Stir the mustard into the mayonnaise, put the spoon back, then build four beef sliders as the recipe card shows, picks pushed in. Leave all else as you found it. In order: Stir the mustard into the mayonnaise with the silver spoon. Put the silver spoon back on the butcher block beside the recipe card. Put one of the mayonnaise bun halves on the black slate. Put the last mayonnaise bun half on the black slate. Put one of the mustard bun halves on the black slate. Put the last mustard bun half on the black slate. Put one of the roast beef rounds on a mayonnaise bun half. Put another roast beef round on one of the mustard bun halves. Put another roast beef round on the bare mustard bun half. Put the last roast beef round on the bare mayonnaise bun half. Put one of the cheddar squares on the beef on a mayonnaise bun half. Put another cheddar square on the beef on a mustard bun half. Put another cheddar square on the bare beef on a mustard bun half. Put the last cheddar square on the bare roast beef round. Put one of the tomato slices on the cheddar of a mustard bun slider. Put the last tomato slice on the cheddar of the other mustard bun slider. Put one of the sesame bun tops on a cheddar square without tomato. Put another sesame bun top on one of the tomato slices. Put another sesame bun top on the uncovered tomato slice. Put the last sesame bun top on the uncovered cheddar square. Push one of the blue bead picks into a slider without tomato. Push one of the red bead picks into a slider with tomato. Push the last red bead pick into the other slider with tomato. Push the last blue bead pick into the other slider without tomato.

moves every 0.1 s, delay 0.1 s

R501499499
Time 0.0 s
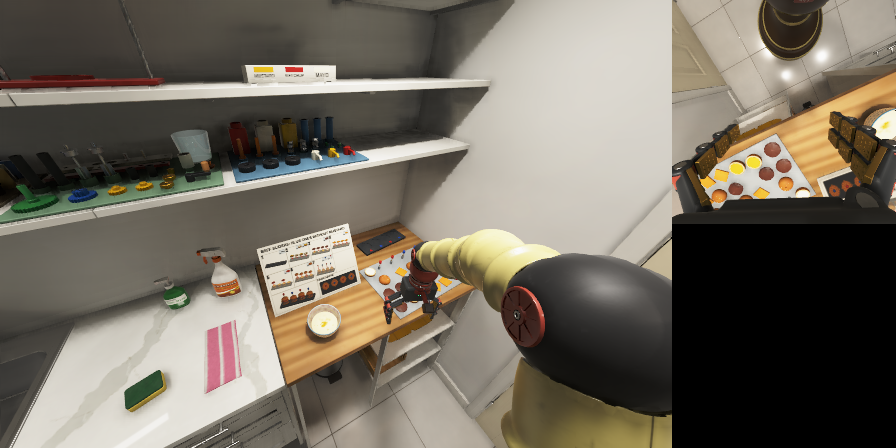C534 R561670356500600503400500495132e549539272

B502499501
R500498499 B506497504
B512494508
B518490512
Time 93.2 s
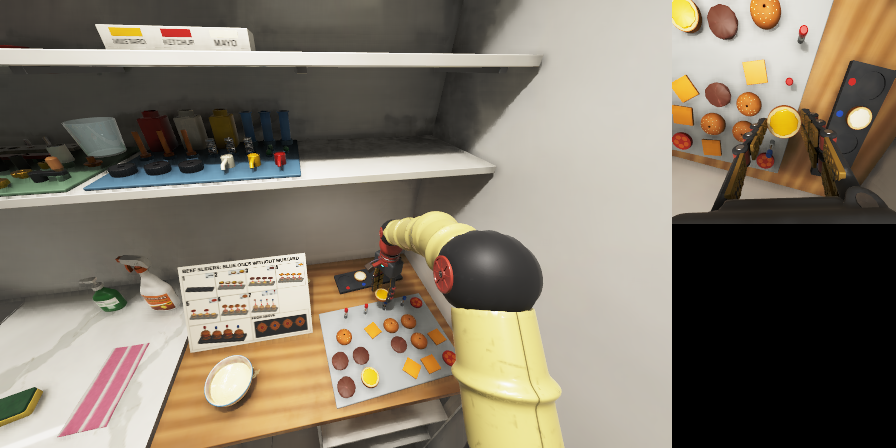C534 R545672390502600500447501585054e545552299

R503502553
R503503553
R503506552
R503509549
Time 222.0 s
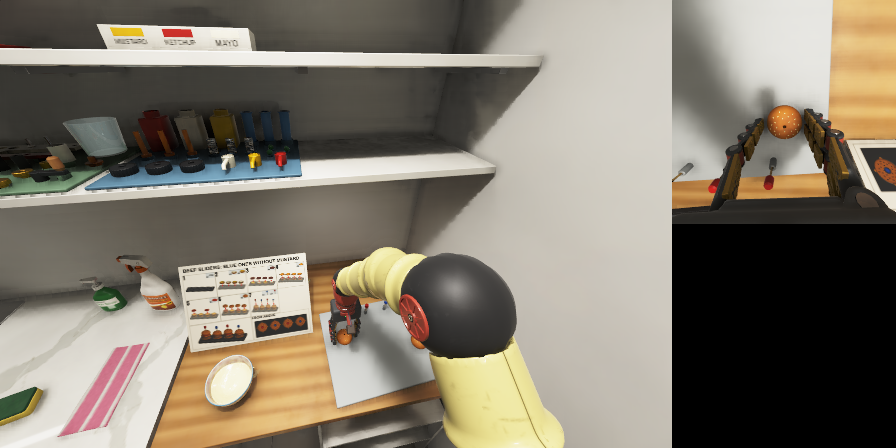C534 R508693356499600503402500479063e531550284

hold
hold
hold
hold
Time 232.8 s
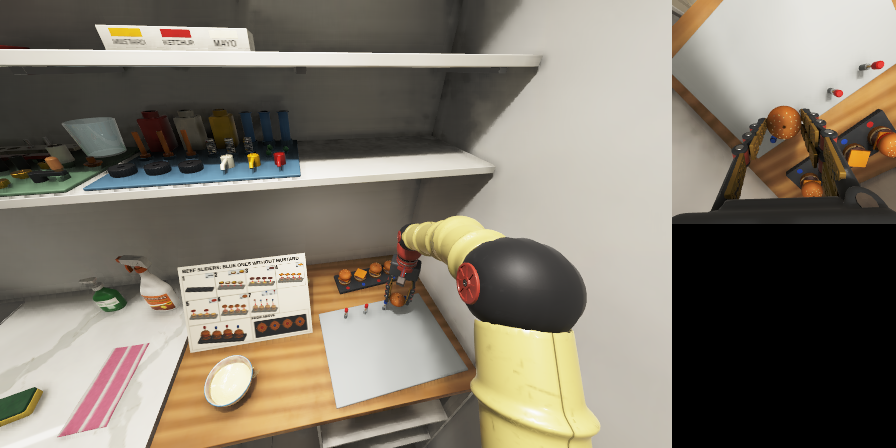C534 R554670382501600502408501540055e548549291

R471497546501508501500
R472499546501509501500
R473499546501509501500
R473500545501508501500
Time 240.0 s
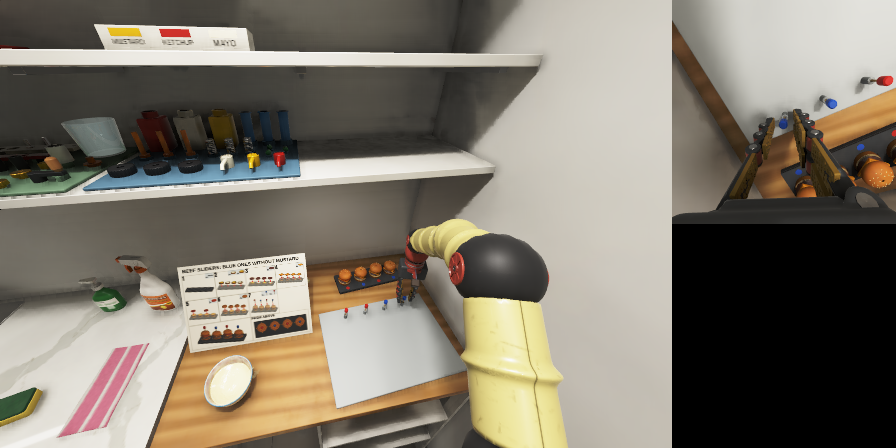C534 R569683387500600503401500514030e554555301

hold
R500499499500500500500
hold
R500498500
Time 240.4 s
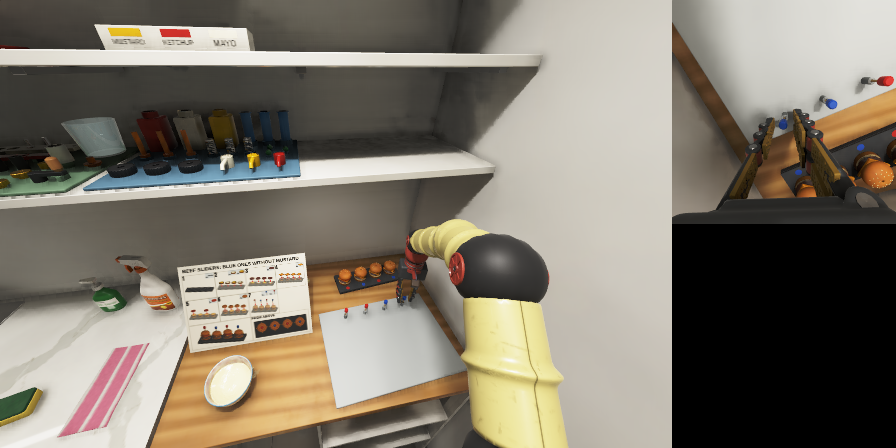C534 R568683387500600503401500514028e554555301

hold
hold
hold
hold
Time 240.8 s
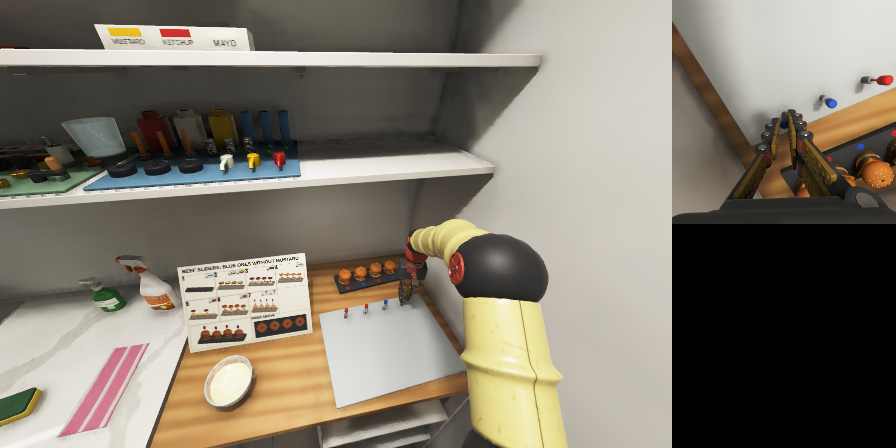C534 R568683388500600503401500514012e554555301

R500499499500500500495
hold
hold
hold
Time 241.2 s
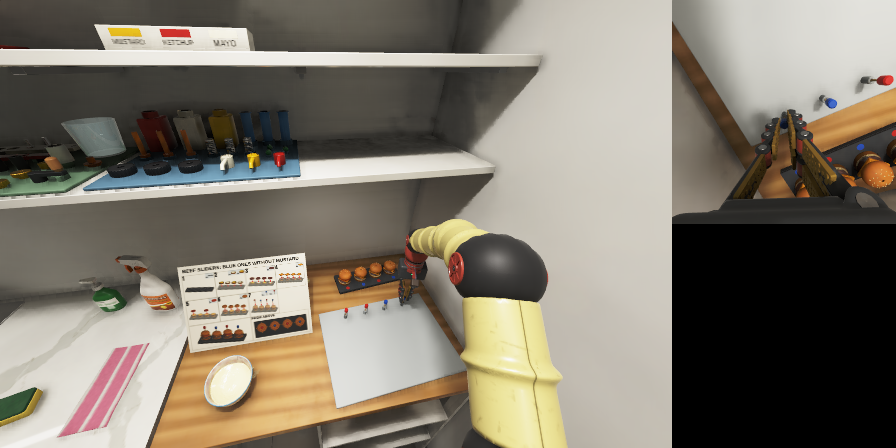C534 R568683388500600503401500514011e554556301

hold
hold
hold
R500489498
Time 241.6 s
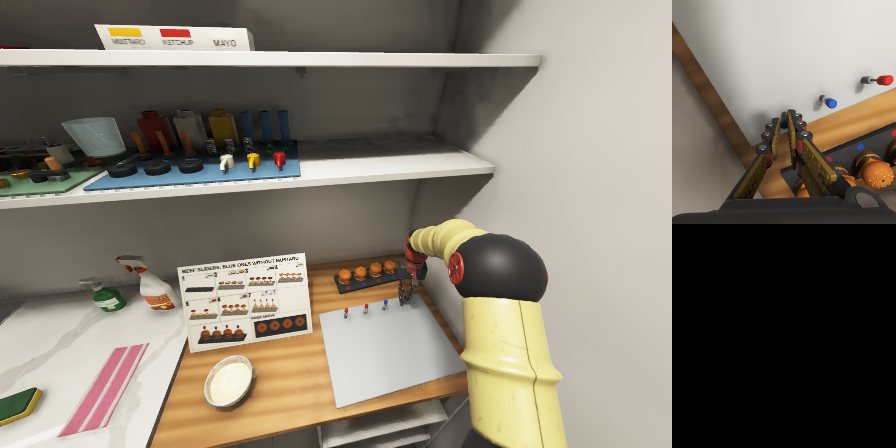C534 R568683388500600503401500514011e554556301

R500478499
R500465502
R499460508
R497463523
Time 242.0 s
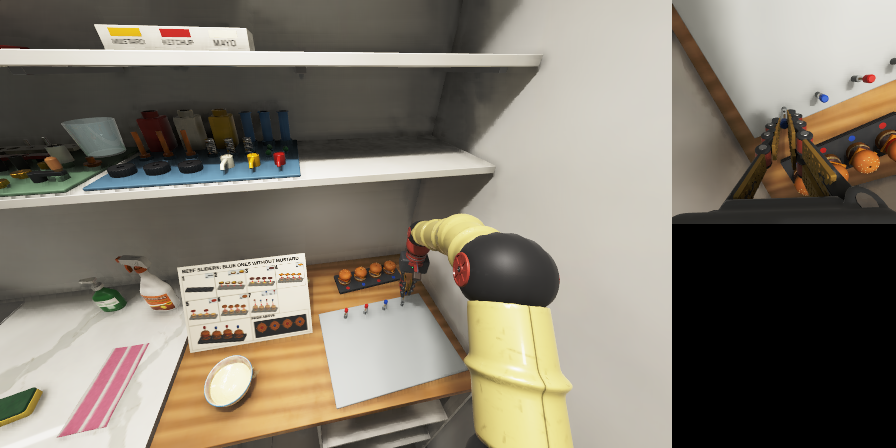C534 R568670389500600503401500514011e553552297

R496472539
R496484549
R496491552
R496496553
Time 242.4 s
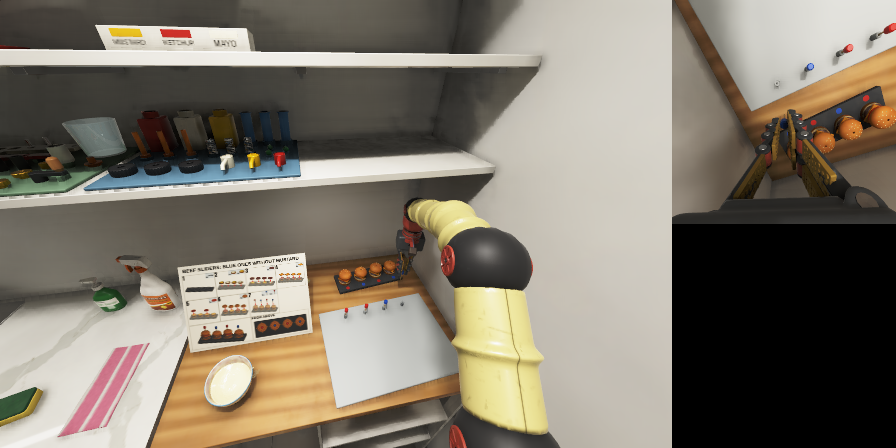C534 R567662408500600502401500514011e553559310

R496499552
R497503548502500500504
R497504542
R497506530
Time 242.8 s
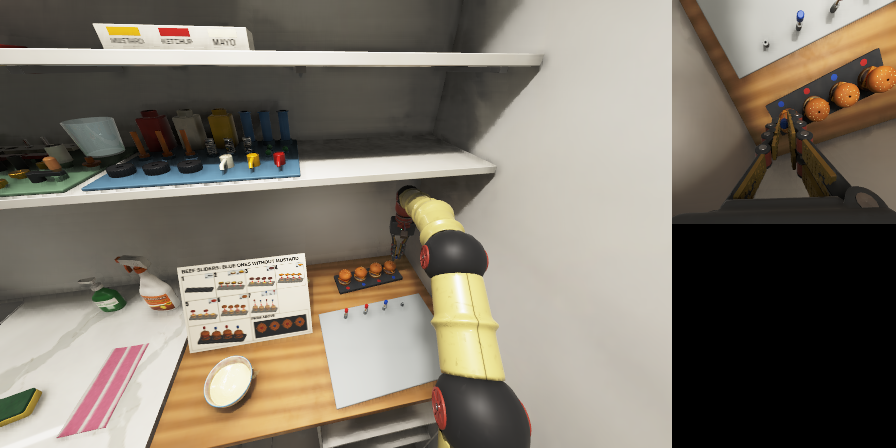C534 R566663429500600502401500514011e554574326

R498507517
R499507507
R500506501
hold
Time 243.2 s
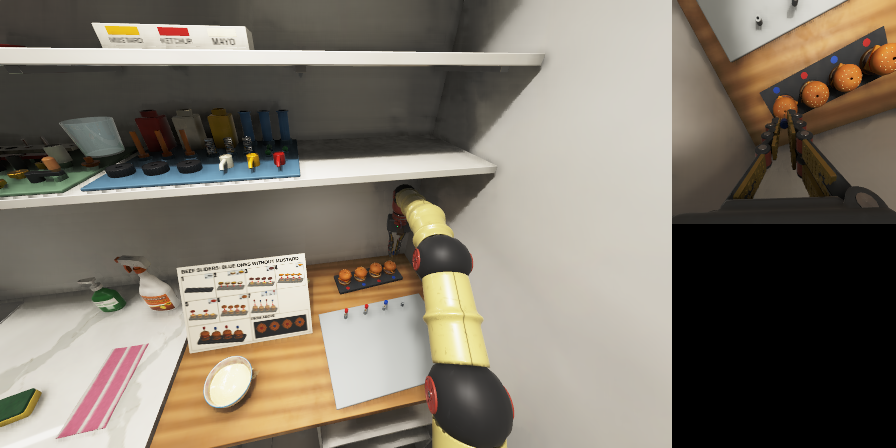C534 R565666434500600503401500514011e554579330

hold
hold
hold
R500499499
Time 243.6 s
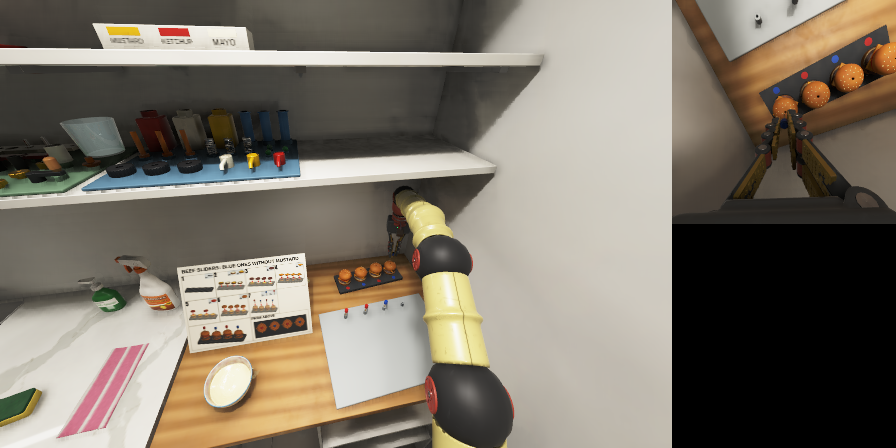C534 R565667434500600503401500514011e554579330

R499501499498500501500
R498503500497500502500
R499505500498500502500
R500504500
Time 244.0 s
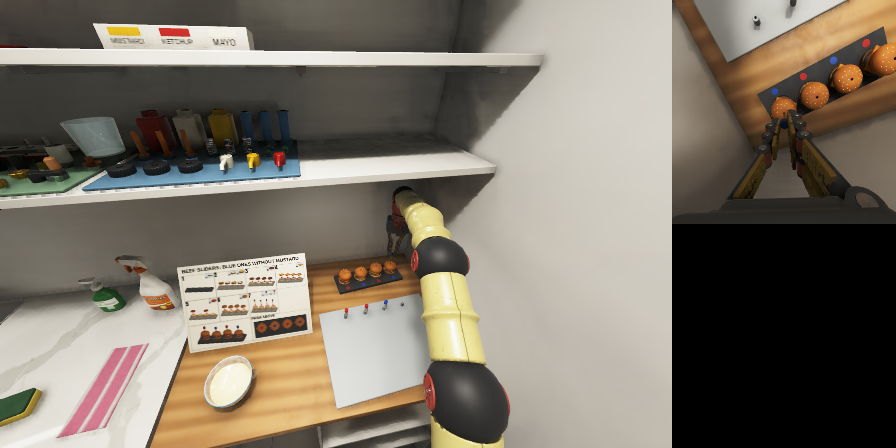C534 R565669434498600500401498514011e554583332

R500503498
R500502498
R500503498
R500504498
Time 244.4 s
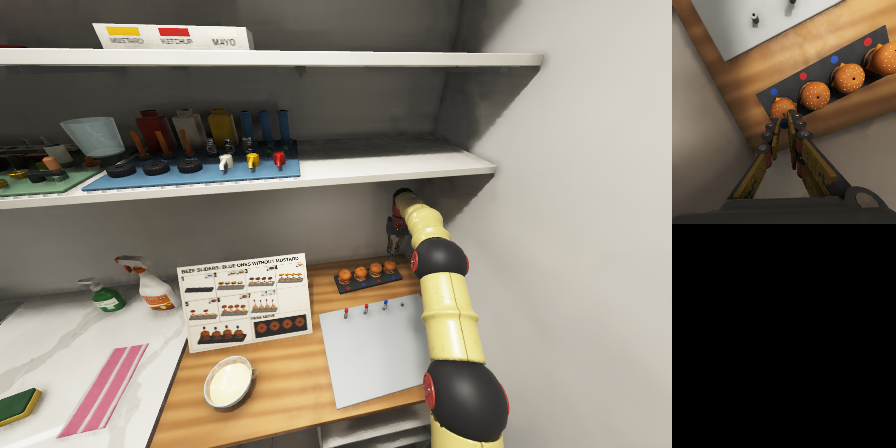C534 R565671434498600500401498514011e555583333

R500503498
R500502499
R500502499
R500504499
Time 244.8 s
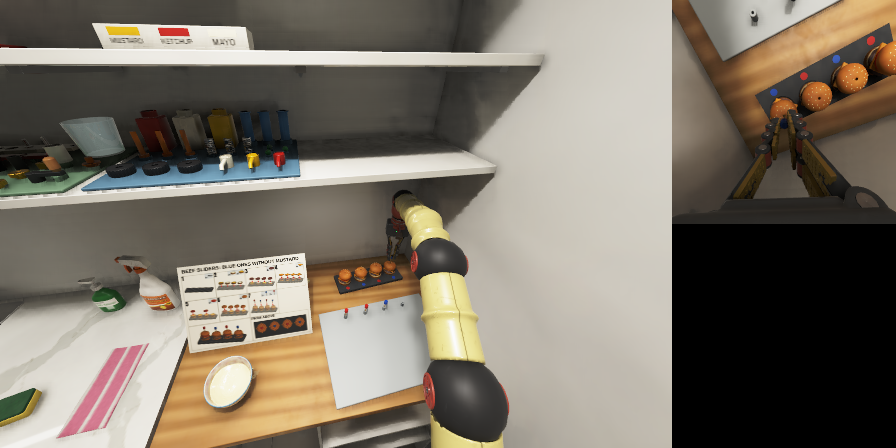C534 R565673434498600500401498514011e554584333

R500504499
R500504499
R500504498
R500506498
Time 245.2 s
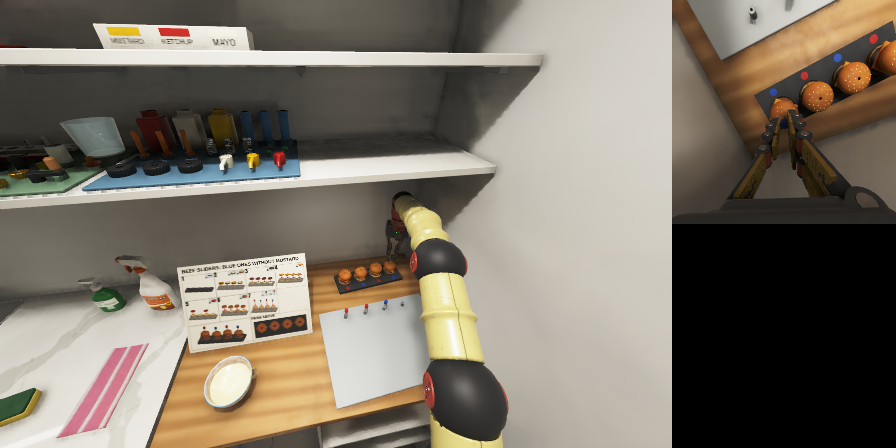C534 R565674435498600501401498514011e555585334

R500499499
hold
hold
hold
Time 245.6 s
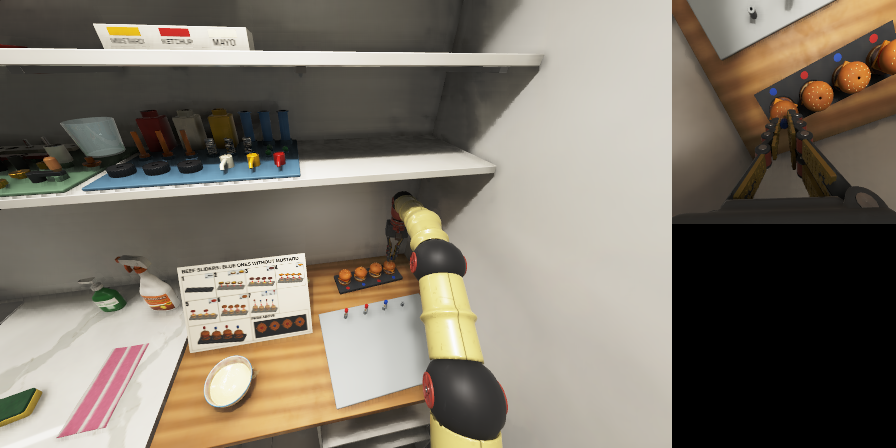C534 R565674435498600500401498514011e554585334

hold
hold
R500499498500500500519
hold
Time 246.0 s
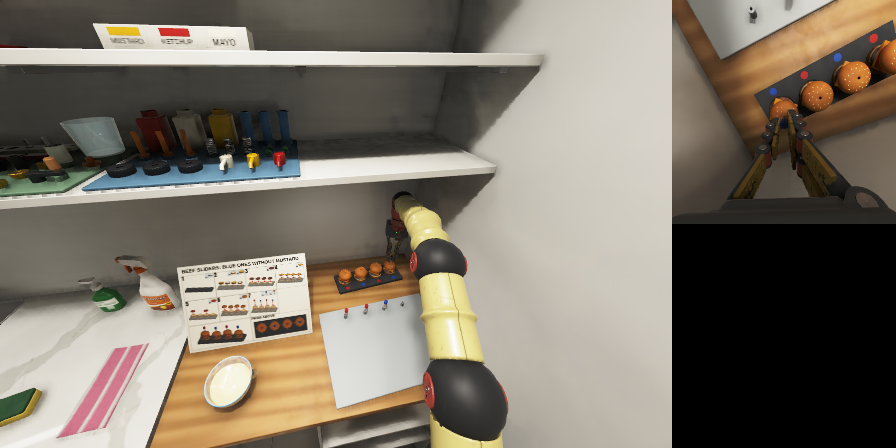C534 R565674435498600501401498514011e554584333

hold
hold
R501498498
hold
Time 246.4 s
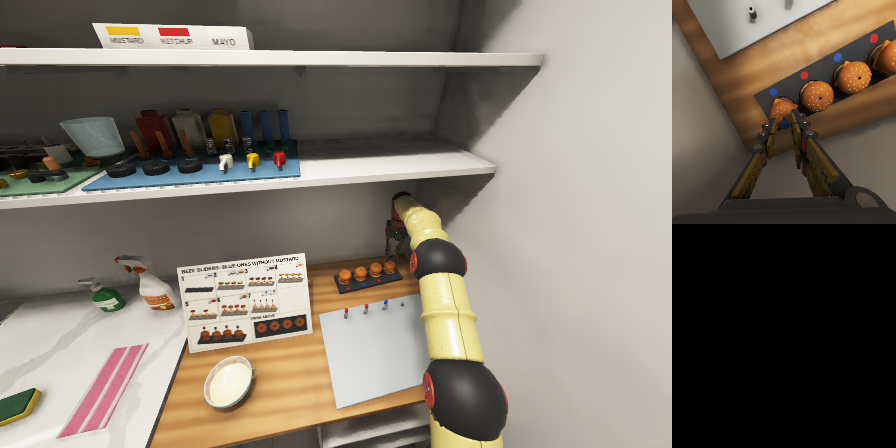C534 R565674435498600500401498514030e554584333

hold
hold
R500497498
R500490498
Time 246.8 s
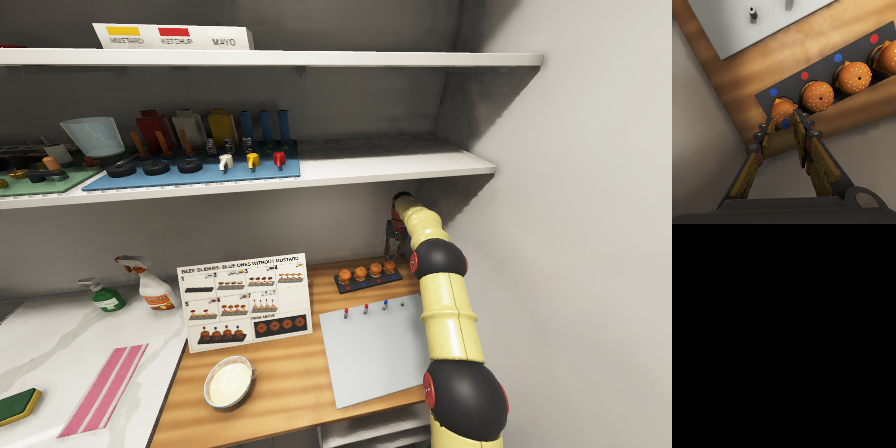C534 R565674434498600500401498514030e555584333

R499482496
R495479490
R489482481500499500500
R481486469500498500500
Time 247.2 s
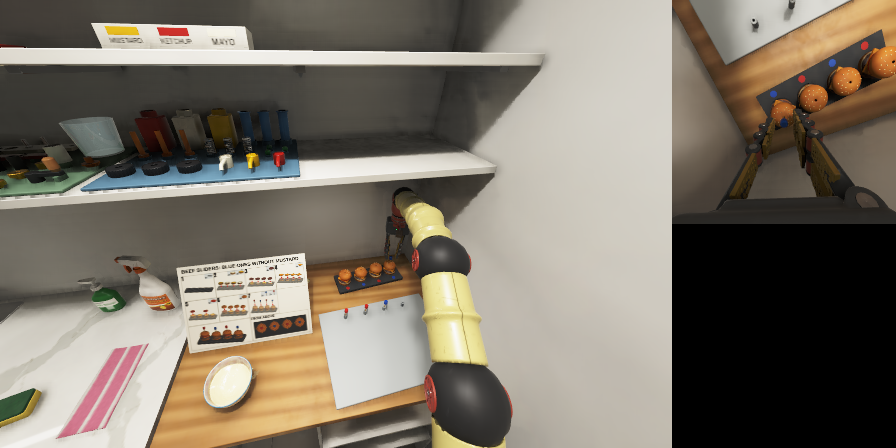C534 R562667430498600501401498513030e553578329

R475489459500497500500
R473491454500496500500
R473493453500495500500
R473496454500496500500
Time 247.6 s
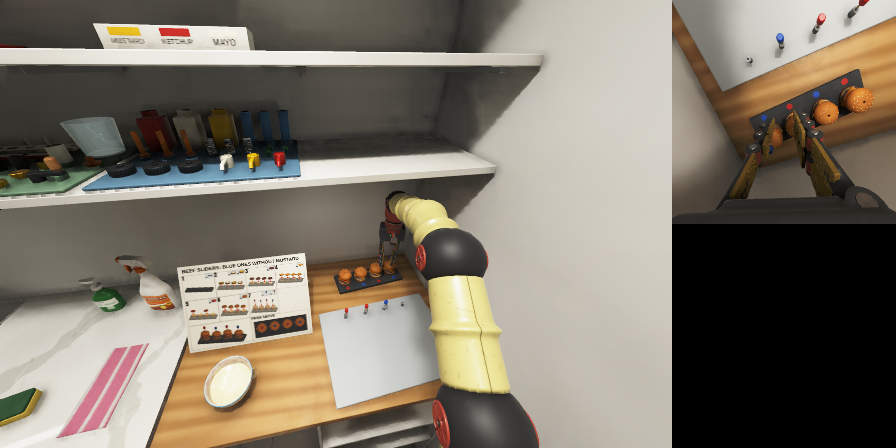C534 R551664413498600502400498508030e548562314

R472499454500496500500
R473502454499496500500
R474503455499496500500
R474505457500496500500
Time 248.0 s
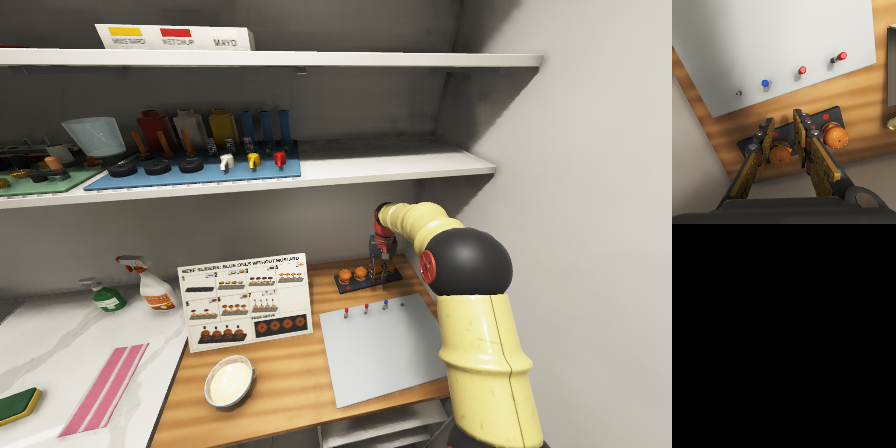C534 R539665394499600502400499502030e543552299

R476508459500496500500
R480513465499497500500
R486517475499498500500
R493517487
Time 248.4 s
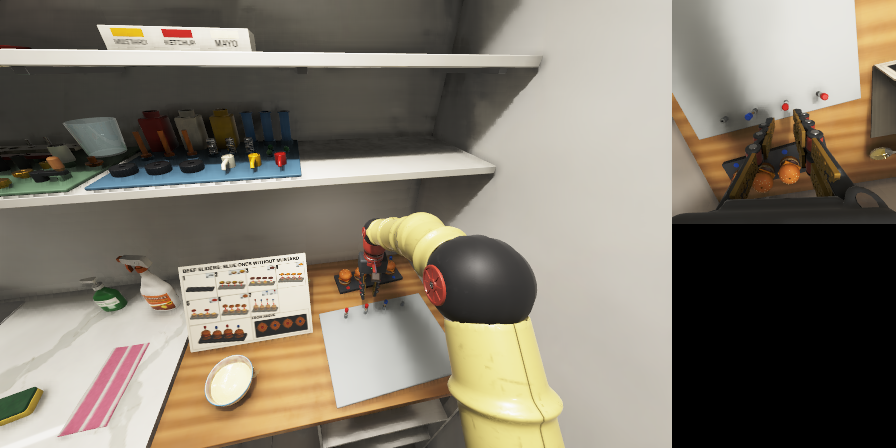C534 R530671381500600503400500497030e539548291

R498514494
R501510497
R502507497
hold
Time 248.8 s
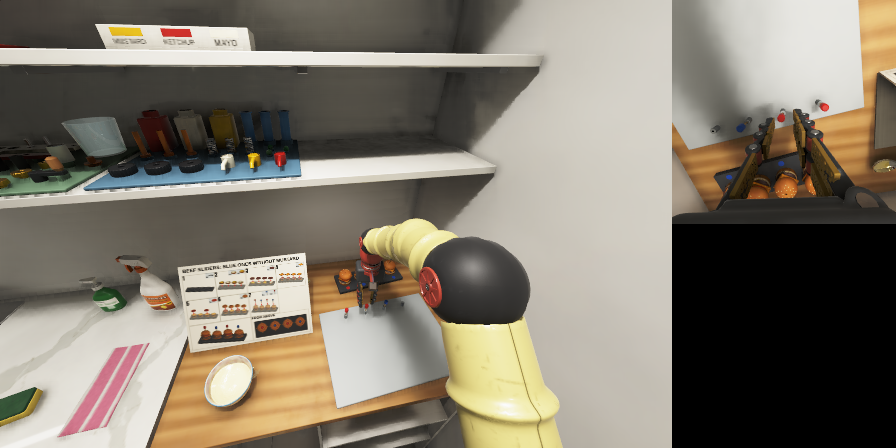C534 R529676379500600502400500497030e539550291

hold
hold
hold
R503504500
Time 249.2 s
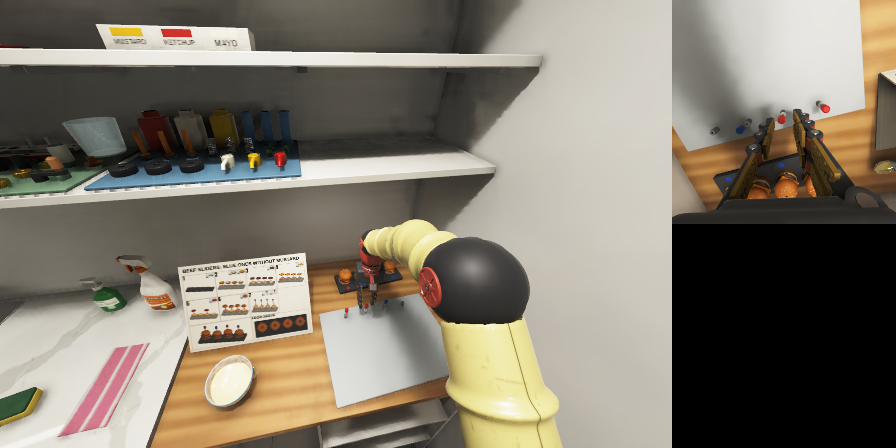C534 R529677379500600502400500497030e539550291

R504510501
R504512500
R503510500
R502507499
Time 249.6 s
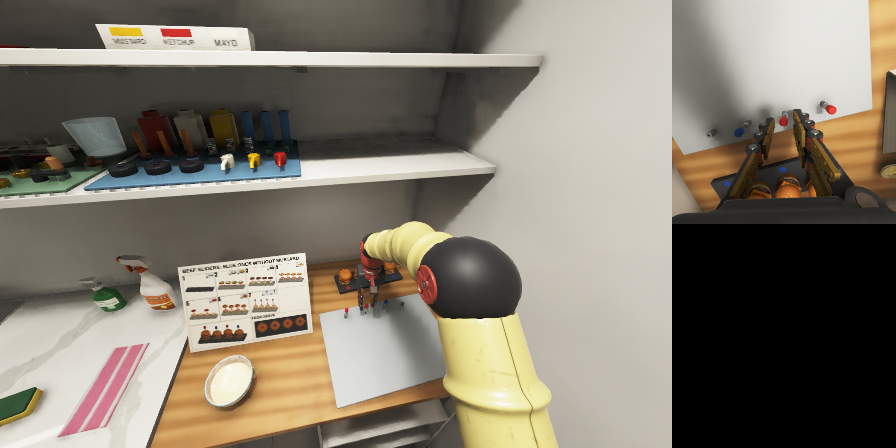C534 R530682379500600502400500497030e539551294

R501504498
hold
hold
R501498500501500500477
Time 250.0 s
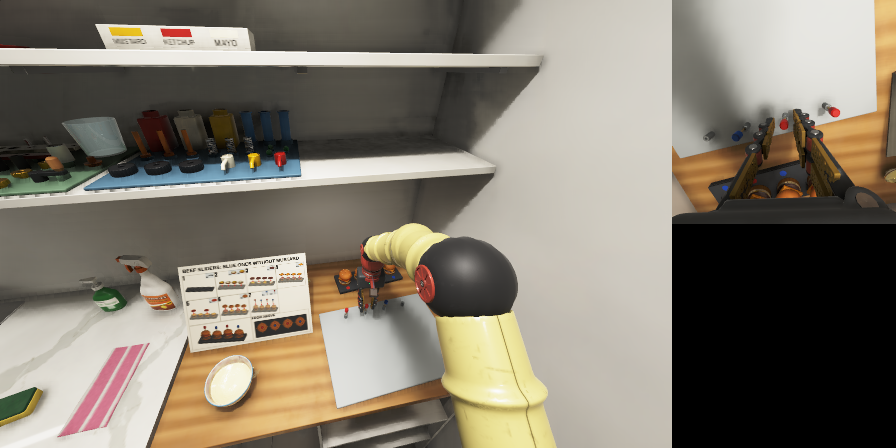C534 R530683379500600502400500497030e539552294

hold
R501499499
hold
hold
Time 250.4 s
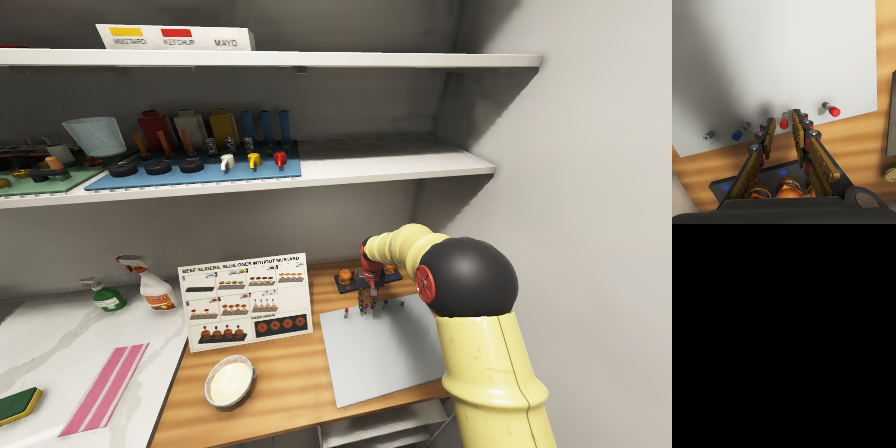C534 R530683379500600503400500497020e539552294

hold
hold
hold
R501498499500500500495
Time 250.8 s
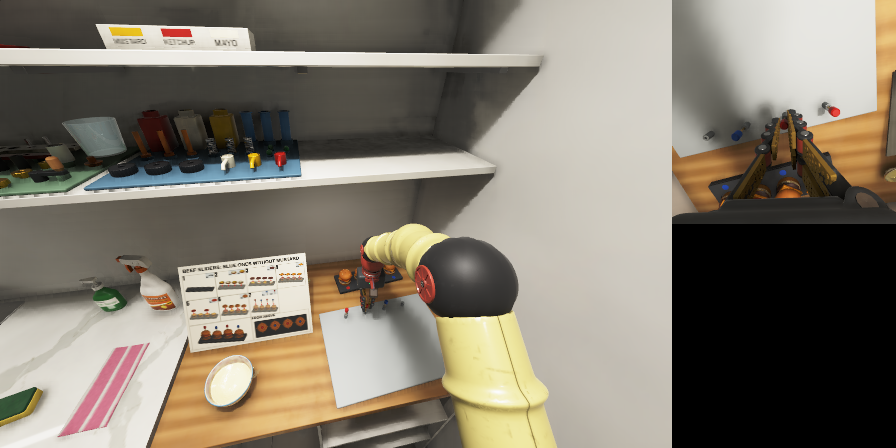C534 R530683379500600503400500497011e539552294

hold
hold
hold
hold
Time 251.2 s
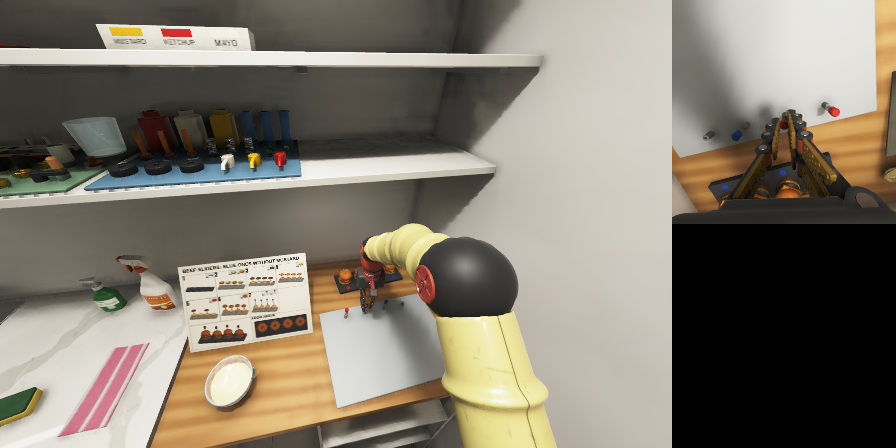C534 R530683379500600503400500497011e539552294

hold
hold
hold
R502498498
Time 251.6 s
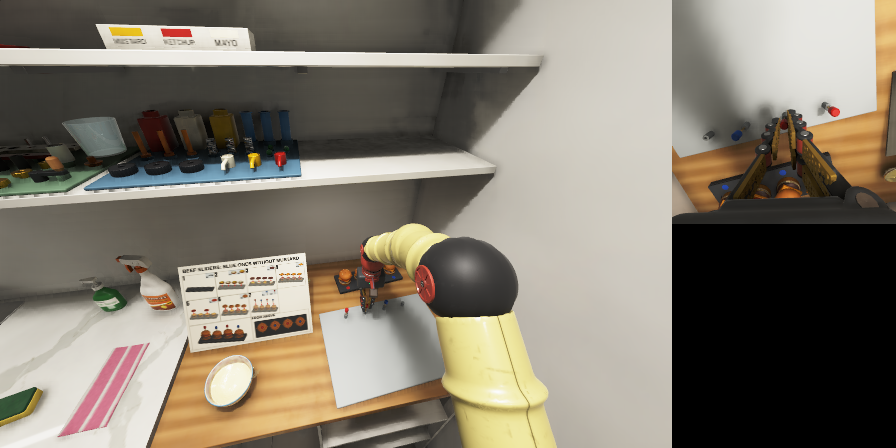C534 R530683379500600503400500497011e539552294

hold
hold
R502489499
R502479499
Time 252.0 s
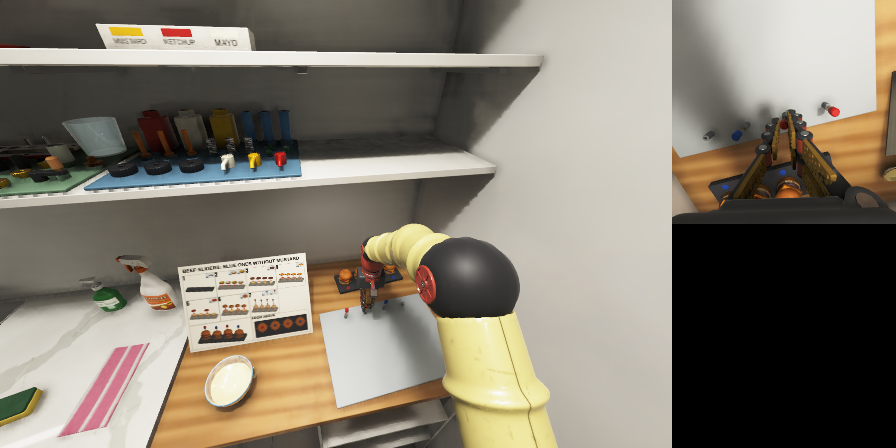C534 R531682379499600503400500497011e539551293

R504468501
R507464503
R516465510
R525470518
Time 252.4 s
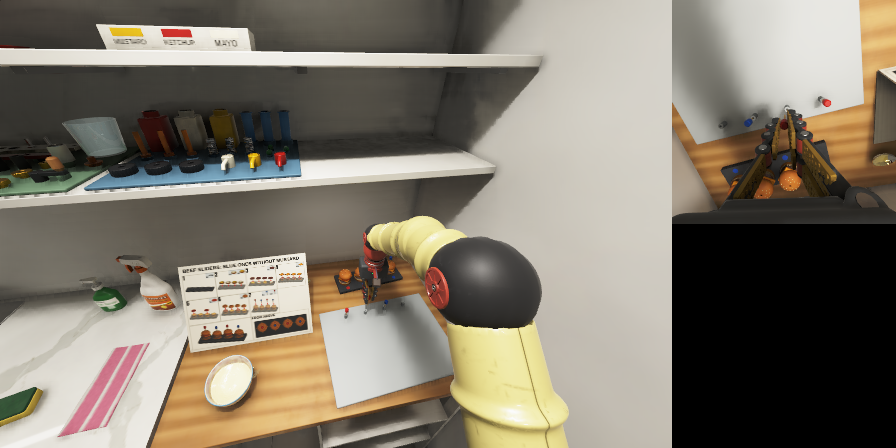C534 R534668382500600503400500497011e541548290

R532478526499500501504
R536485532
R536490538
R532493541501500499500
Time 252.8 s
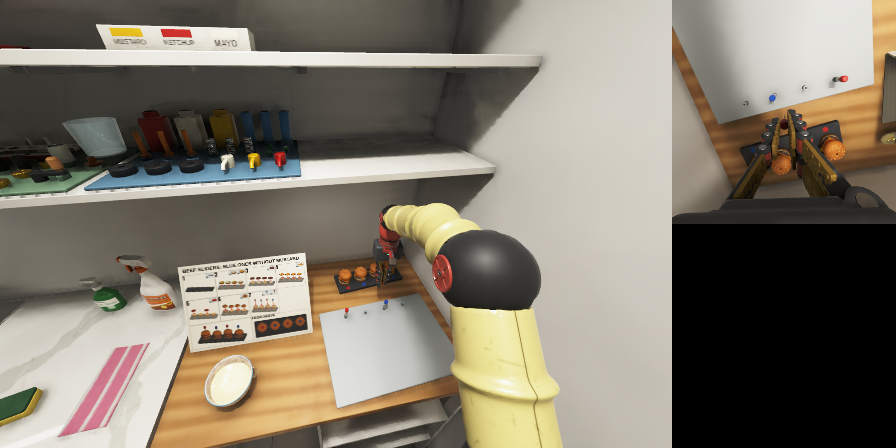C534 R548661395498600502400498497011e546551298

R524496544
R516498547
R503500549
R492501547
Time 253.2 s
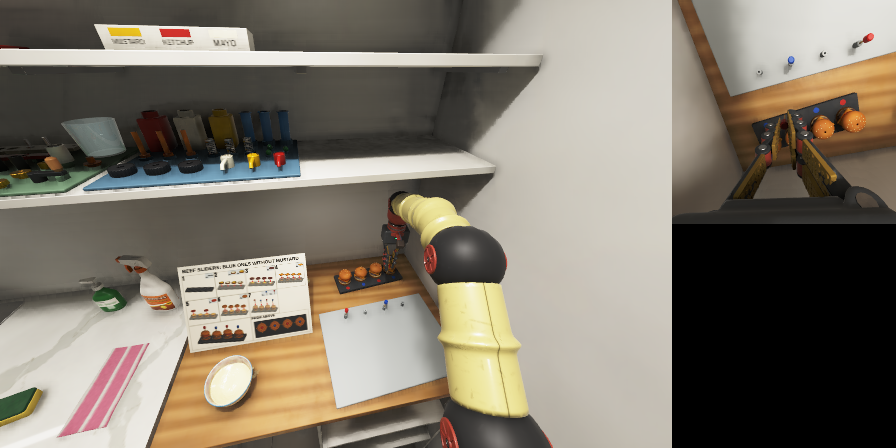C534 R555660415499600501400499497011e549562314

R484502539
R481503529
R484504517
R490505508
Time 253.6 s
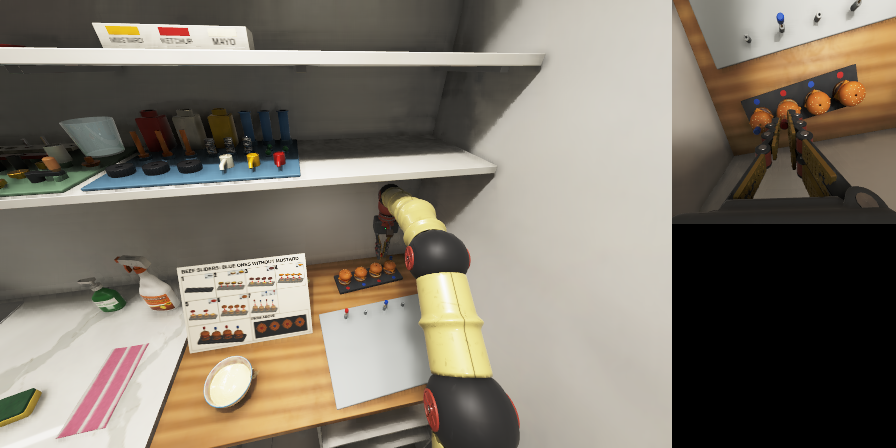C534 R549662428500600502400500497011e546572325

R496506502
R499507499
R501505499
R501501499
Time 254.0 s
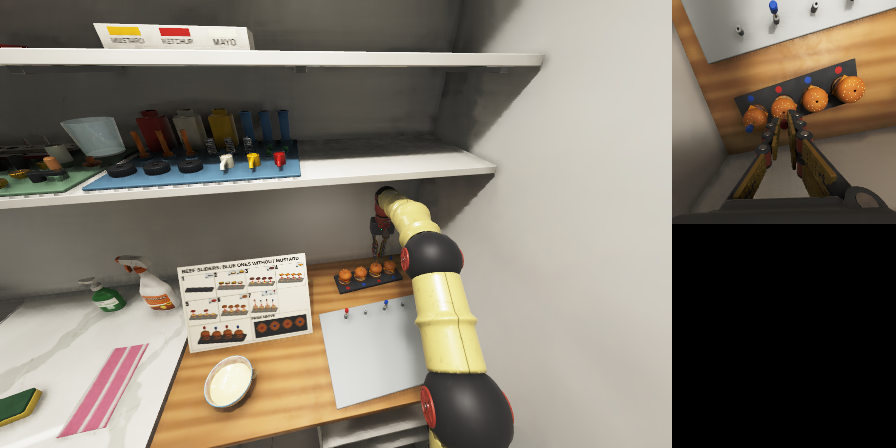C534 R547666429499600503400499497011e546574326

hold
hold
hold
hold
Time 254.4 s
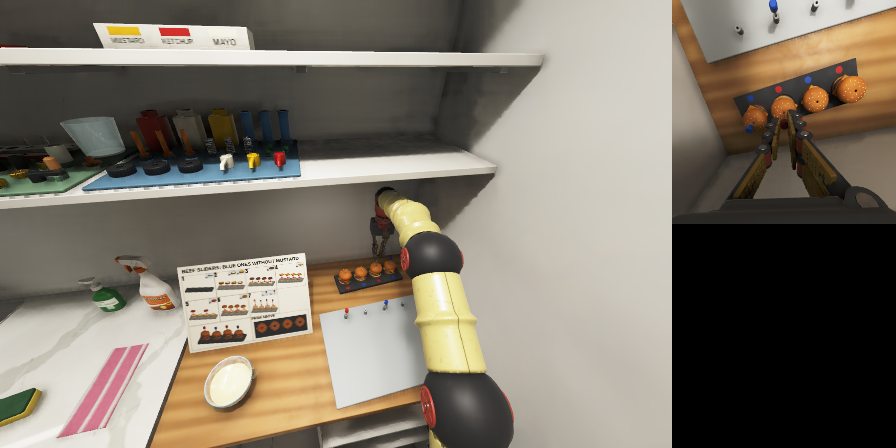C534 R547665429499600503400499497011e546574326

R501500499499500500500
R501501499498500499500
R501503499498500498500
R500502499
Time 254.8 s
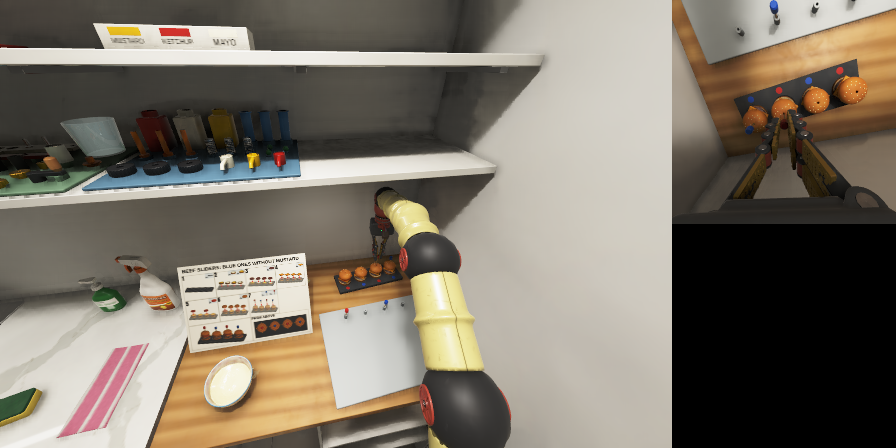C534 R548667429501600500400501497011e545576328

R501503499
R502503499
R502504499
R501504499
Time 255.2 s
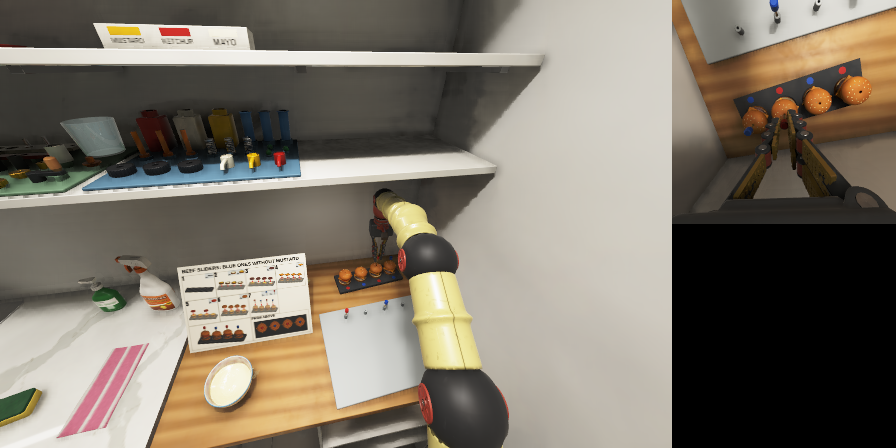C534 R548669430501600500400501497011e545577328

R501504499
R501503498
R501503498
R501503498
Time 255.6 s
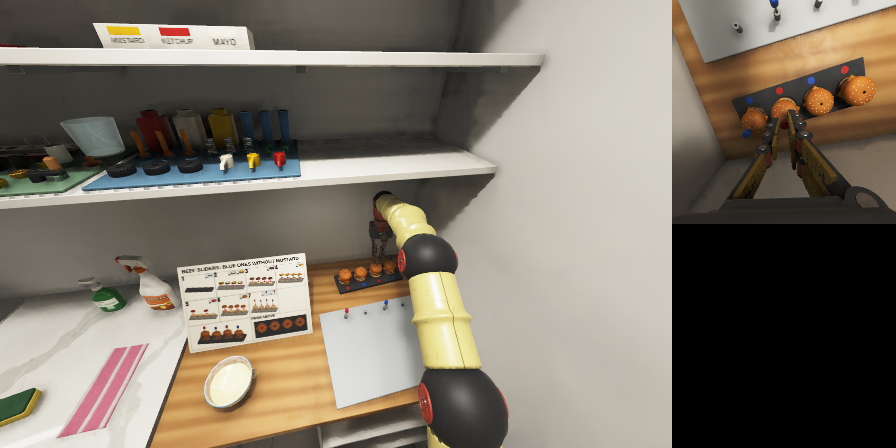C534 R548671429501600500400501497011e545577328

R501503499
R501503499
R501503499
R501504498
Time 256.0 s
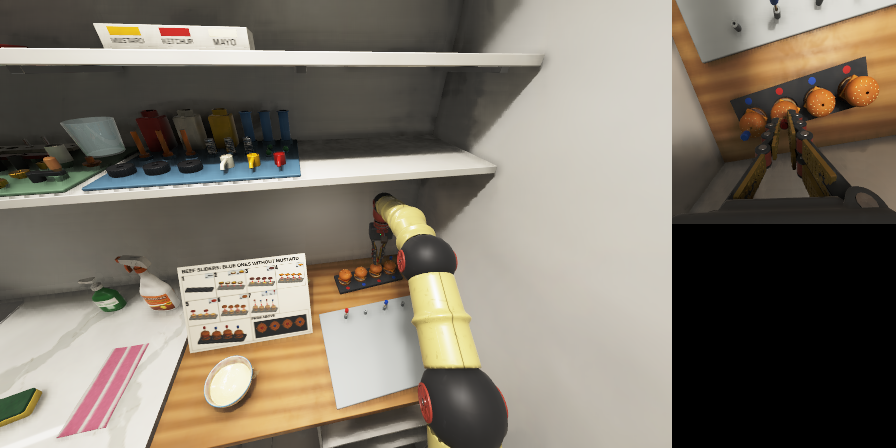C534 R548673430501600500400501497011e545578329

R501505498
R501499499
hold
hold
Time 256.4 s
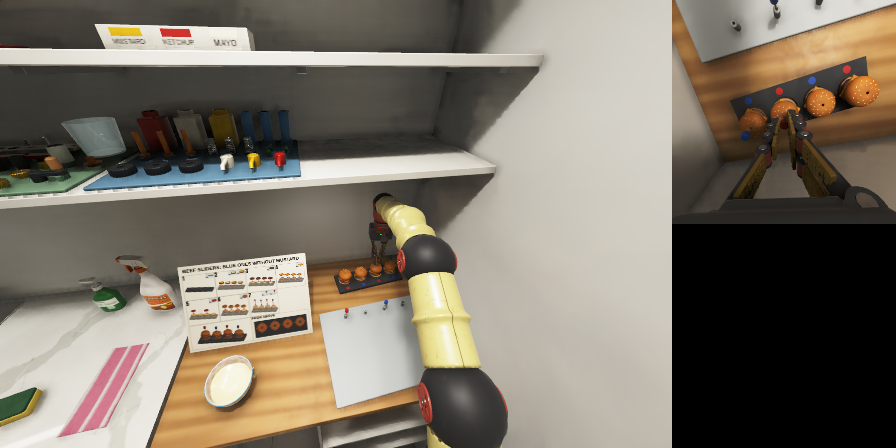C534 R548673430501600500400501497011e545578329

hold
R501499498
hold
R501499498500500500519
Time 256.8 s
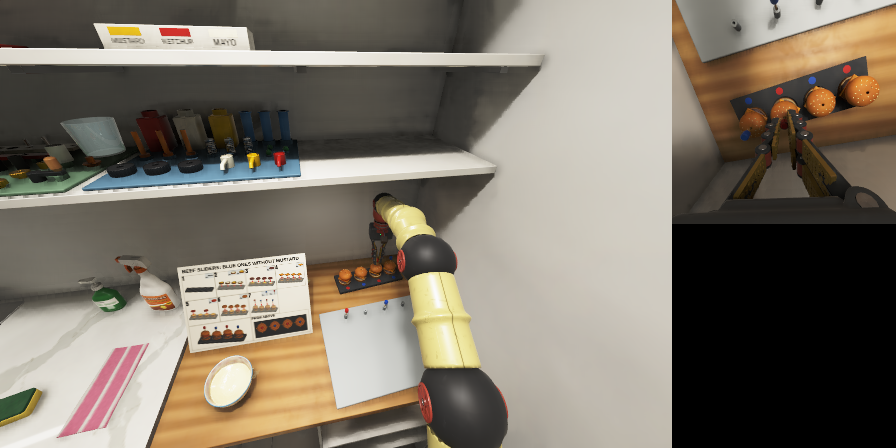C534 R548673430501600500400501497011e545578329

hold
R500499498499500500500
hold
hold
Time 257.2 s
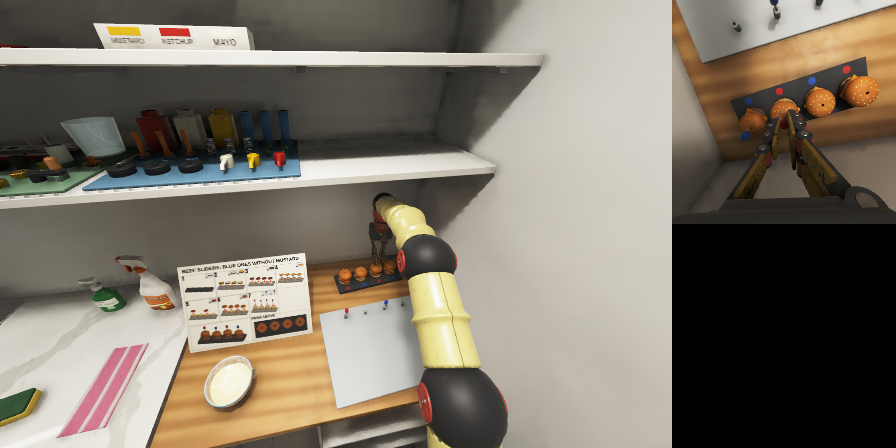C534 R548673429501600500400501497014e545578329

hold
hold
hold
R501497499
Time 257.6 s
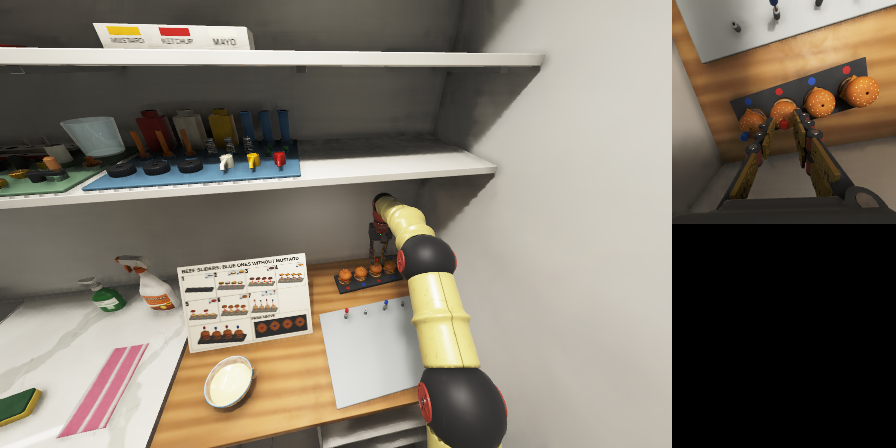C534 R548673429501600499400501497030e545578329

R501491499
R500483497
R496479489
R490481480501499500500
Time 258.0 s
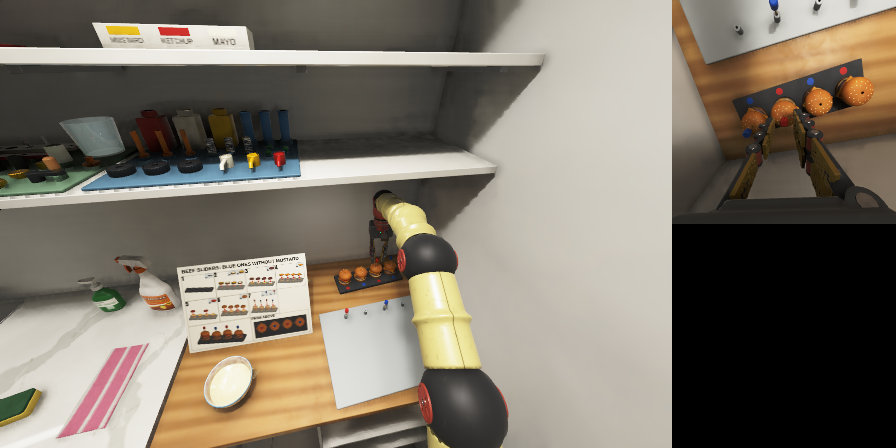C534 R547667428501600500400501497030e545575326

R481485469501497500500
R475488461500496501500
R472492456500496501500
R472495455500496501500
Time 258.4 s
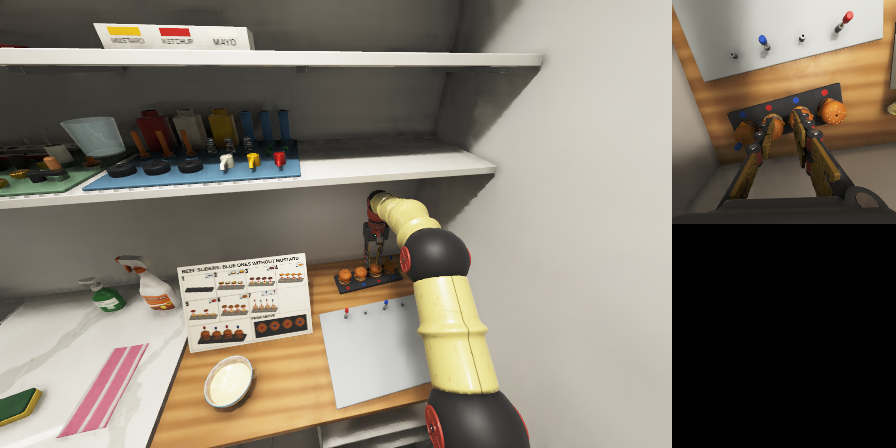C534 R537663413501600501400501492030e541562314

R472497455500496501500
R472498455499496501500
R473500455499496501500
R473502456500496501500
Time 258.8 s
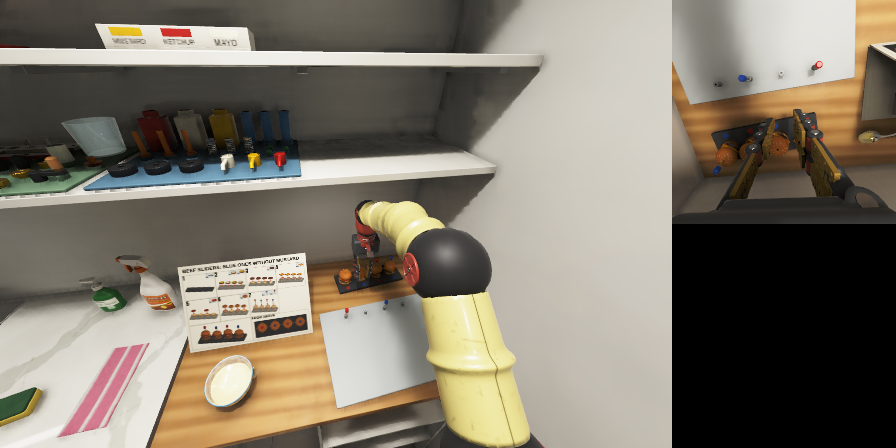C534 R524663395500600502401500486030e537552299

R474506455500496501500
R475510456500496501500
R479516464499497500500
R485519474499498500500
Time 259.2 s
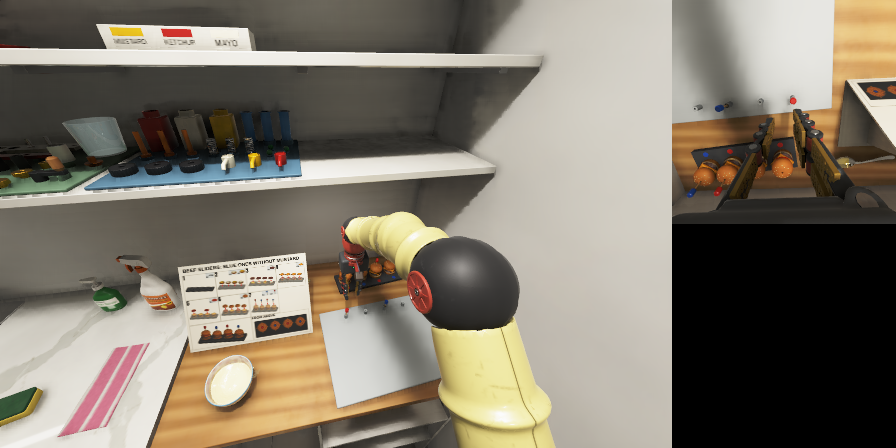C534 R513668378500600503402500481030e534548289

R492518486
R498514494
R500510497
R501506498
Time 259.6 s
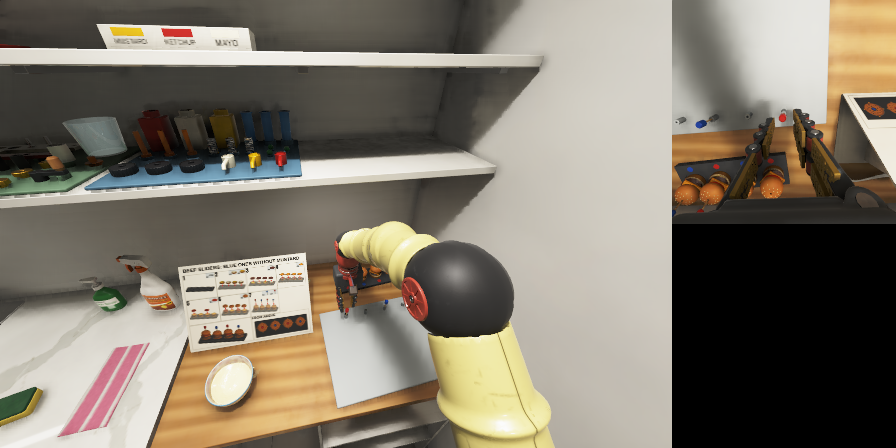C534 R511675374500600502402500480030e532549289

R501502498
hold
hold
R501499499
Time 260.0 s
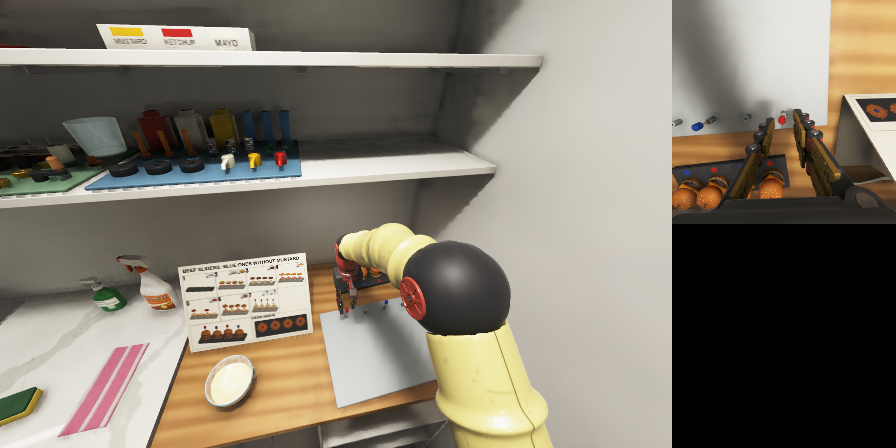C534 R511676374499600502402500480030e532549289

hold
hold
R502506501
R503514502
